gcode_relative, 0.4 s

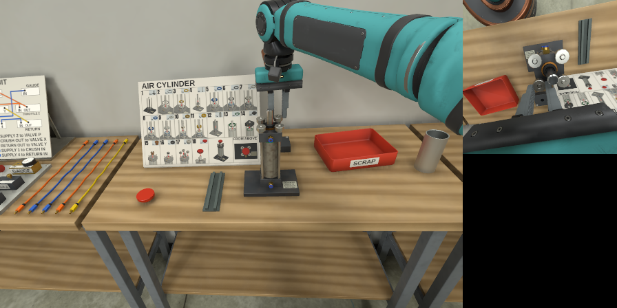R 602 109 227, 0 0 -100, 18 98 0, 22. Base. Camera -18 317 539, 83 -10 -56, -17 -98 -9

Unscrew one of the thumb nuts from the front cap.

G91 G1 X-1.6 Y-2.0 Z0.3 A-0.2 B-0.2 C-44.5 S37.1
